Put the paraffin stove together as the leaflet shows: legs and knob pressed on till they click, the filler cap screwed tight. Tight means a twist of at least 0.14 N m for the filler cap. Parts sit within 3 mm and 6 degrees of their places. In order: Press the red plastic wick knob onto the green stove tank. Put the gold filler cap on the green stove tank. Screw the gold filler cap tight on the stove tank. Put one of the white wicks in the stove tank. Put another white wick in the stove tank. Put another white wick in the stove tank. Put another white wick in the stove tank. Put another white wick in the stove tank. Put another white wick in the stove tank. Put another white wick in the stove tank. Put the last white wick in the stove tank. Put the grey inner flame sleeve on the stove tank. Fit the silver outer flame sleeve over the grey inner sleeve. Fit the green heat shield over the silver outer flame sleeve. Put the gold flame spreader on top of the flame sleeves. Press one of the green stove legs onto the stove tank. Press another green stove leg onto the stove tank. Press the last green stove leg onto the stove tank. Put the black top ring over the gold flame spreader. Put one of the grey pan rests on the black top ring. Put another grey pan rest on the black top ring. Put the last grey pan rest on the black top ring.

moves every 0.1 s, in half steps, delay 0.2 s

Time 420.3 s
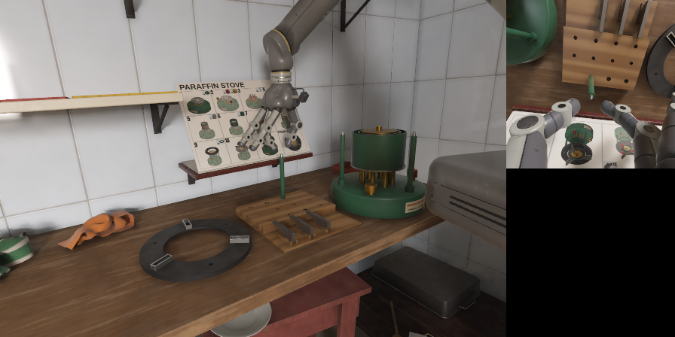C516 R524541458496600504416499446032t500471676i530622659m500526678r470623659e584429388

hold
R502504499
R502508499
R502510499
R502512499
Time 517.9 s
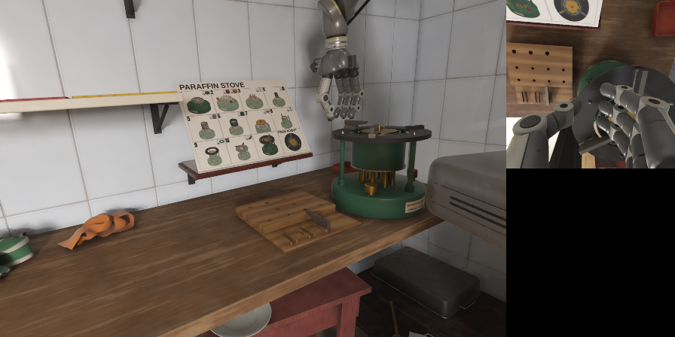C516 R563521457505600503588494547026t500474676i530523678m500523678r470523679e590417367

R442510436499500503500
R444514435
R448520434498500501500
R452522435
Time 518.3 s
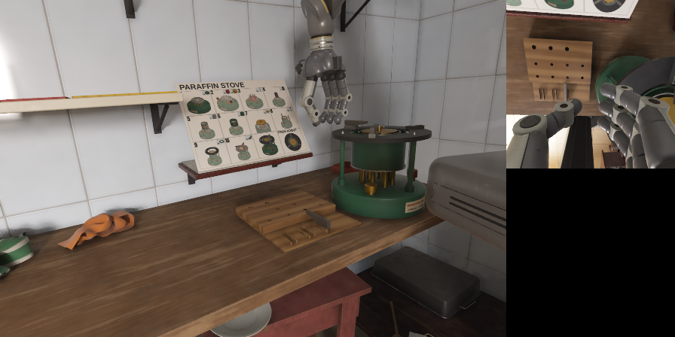C516 R550523443504600503588495547026t500474676i530523678m500523678r470523679e590415360

R456524438
R461528440
R469536445
R478546453
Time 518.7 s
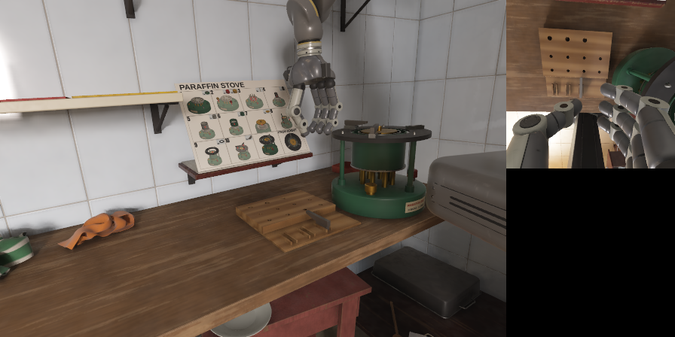C516 R540529429504600502588495547026t500474676i530523678m500523678r470523679e589414356

R488556462
R500566470
R509572479
R513572484
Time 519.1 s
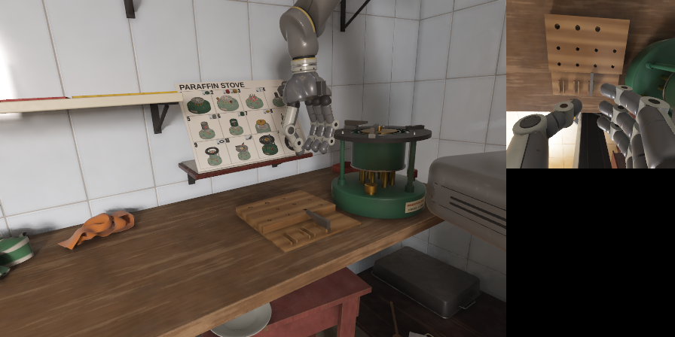C516 R537541420504600502588495547026t500474676i530523678m500523678r470523679e586415356

R512570487
R512568491
R512564493
R512558498
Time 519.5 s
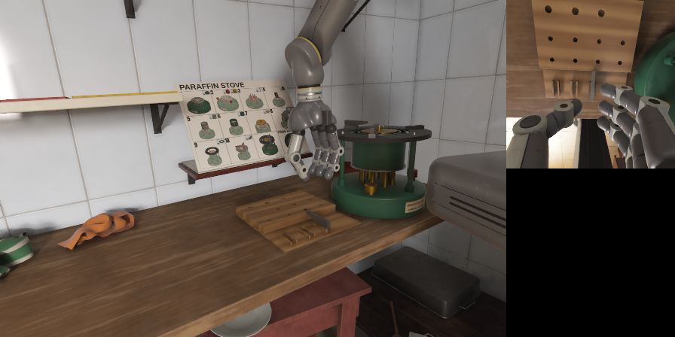C516 R540557417504600501588496547026t500474676i530523678m500523678r470523679e580418360

R511552500
R508544499
R506534500
R504522500
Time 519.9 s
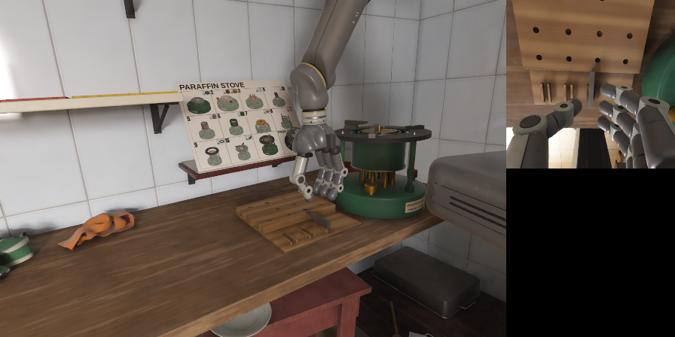C516 R542568417504600501588496547026t500474676i530523678m500523678r470523679e576421364

R504514500
hold
hold
R500500500
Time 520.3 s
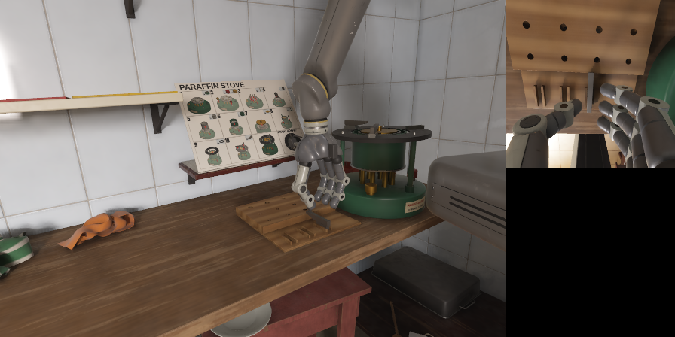C516 R543572417504600502588496547026t500474676i530523678m500523678r470523679e573423367

hold
hold
R502502499
R501506497
R501510497
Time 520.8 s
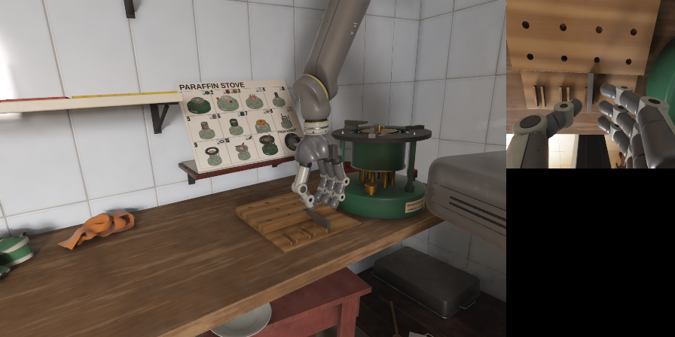C516 R543573417504600502588496547026t500474676i530523678m500523678r470523679e573424367

R502510499
R504510499
R504510499
R502510499
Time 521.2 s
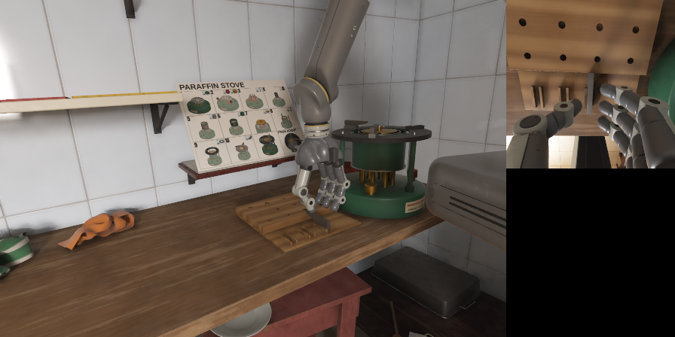C516 R543575416504600502588496547026t500474676i530523678m500523678r470523679e572424368

R502512499
R502512499
R501510502
R501510502
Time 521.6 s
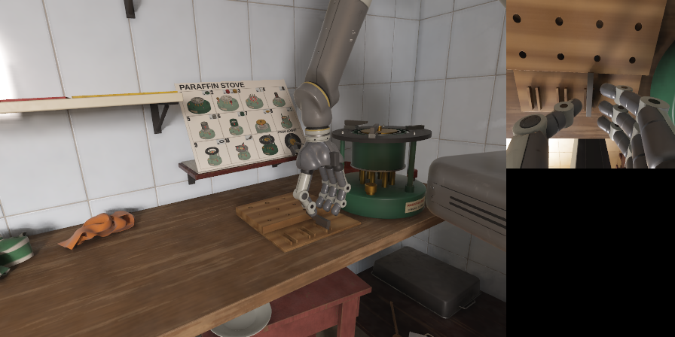C516 R543577416504600502588496547026t500474676i530523678m500523678r470523679e571426370

R500510500
R500510500
R500510500
R500510500501500502500
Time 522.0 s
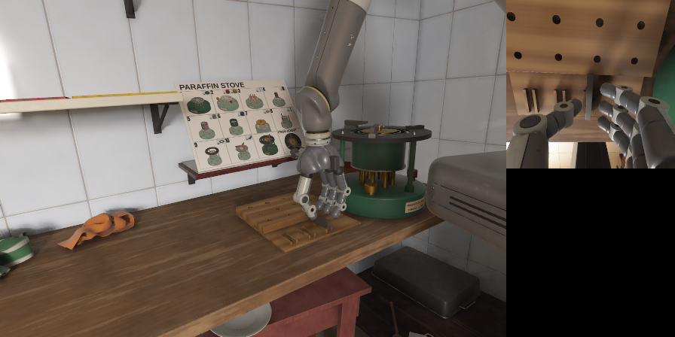C516 R544580417504600502588496547026t500474676i530523678m500523678r470523679e570427371

R500510500
R500512500
R500510500
R500508500
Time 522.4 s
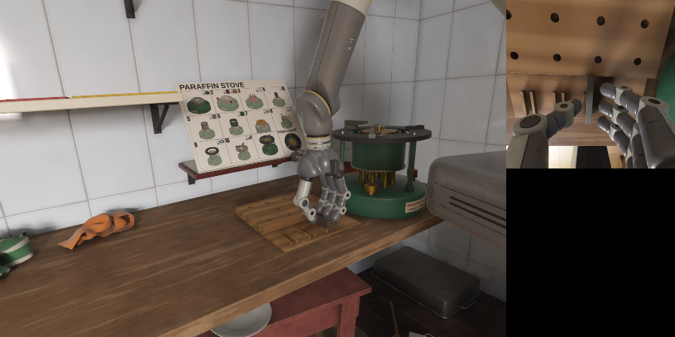C516 R543582417503600502588496547026t500474676i530523678m500523678r470523679e569428372

hold
R500502500
R500500500
hold
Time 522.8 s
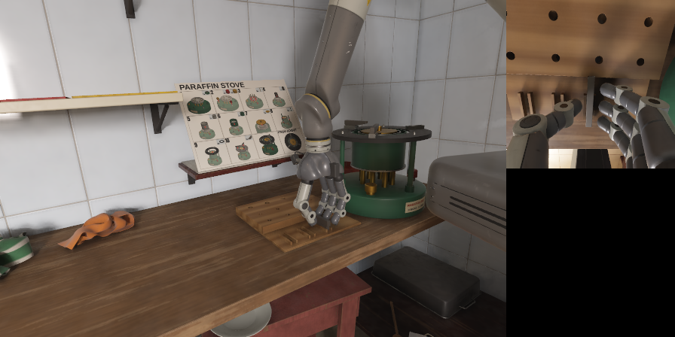C516 R543583417503600502588496547026t500474676i530523678m500523678r470523679e568429373

hold
Rt500505500i500495500m500495500r500494500
hold
Rt500505500i500495500m500495500r500494500
Rt500505500i500495500m500494500r500494500
Rt500505500i500495500m500495500r500494500
